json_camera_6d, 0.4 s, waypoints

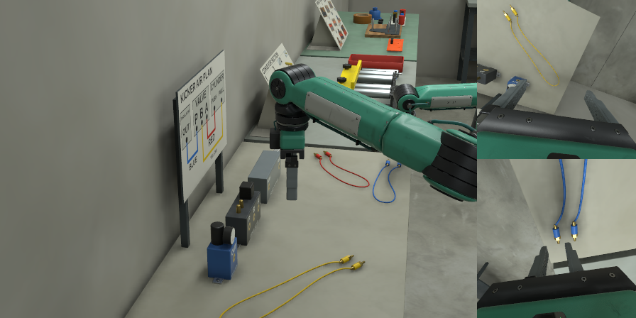R 551 -31 2269, 8 79 61, -96 -10 26, 32. L 110 46 1387, 2 92 39, -7 39 -92, 110. Base. Camera 936, -2 -92 -39
{"right": {"position": [0.551, -0.031, 2.269], "rotation": [-0.266, 0.610, -0.746, -0.960, -0.101, 0.260], "gripper": 0.032}, "left": {"position": [0.110, 0.046, 1.387], "rotation": [0.998, 0.008, -0.068, -0.066, 0.394, -0.917], "gripper": 0.110}, "base": [0.000, 0.000, 0.000]}

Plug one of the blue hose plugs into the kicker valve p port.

{"right": {"position": [0.545, 0.015, 2.279], "rotation": [-0.274, 0.609, -0.744, -0.958, -0.104, 0.268], "gripper": 0.032}, "left": {"position": [0.110, 0.046, 1.387], "rotation": [0.998, 0.009, -0.068, -0.066, 0.395, -0.916], "gripper": 0.110}, "base": [0.000, 0.000, 0.000]}
